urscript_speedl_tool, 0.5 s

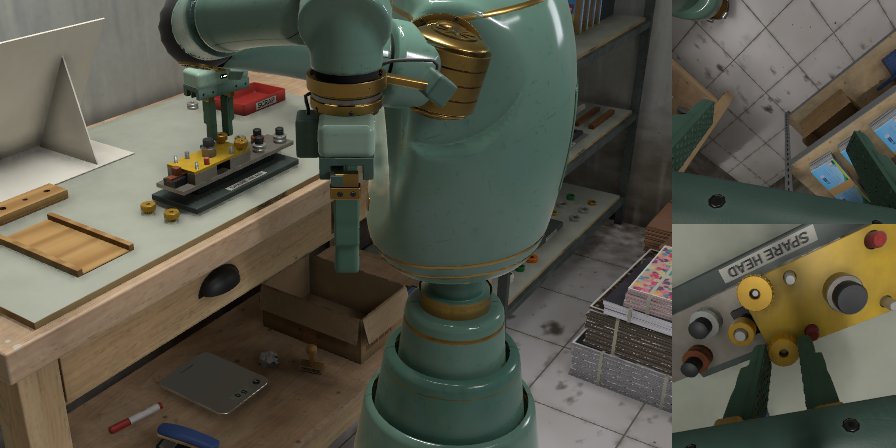R -215 534 1502, 0 100 0, -72 0 -69, 24. L 7 362 740, 0 100 0, -2 0 -100, 110. Base. Camera 638, 0 43 90, 100 1 0

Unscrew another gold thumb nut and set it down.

speedl(in_tool([0.000, 0.000, 0.000, -0.01, 0.00, -2.09]), a=5) # right
rq_move(226) # right
speedl(in_tool([0.000, 0.000, 0.000, 0.00, 0.00, 0.00]), a=5) # left
rq_move(0) # left
set_base([0.000, 0.000, 0.000])
